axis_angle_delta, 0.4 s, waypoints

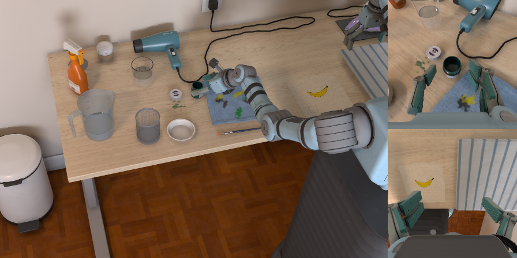R 553 -212 197, 0 0 -100, 0 -100 0, 120. L 623 360 52, 58 42 -70, 59 -81 -1, 70. Camera -664 817 1415, 62 -21 -76, -28 -96 4

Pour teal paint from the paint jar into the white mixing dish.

right position: 0.1 -0.1 0.0; rotation: 0.30 0.95 -0.02 0.1
left position: 1.1 0.9 -2.2; rotation: -0.39 -0.60 -0.70 0.4
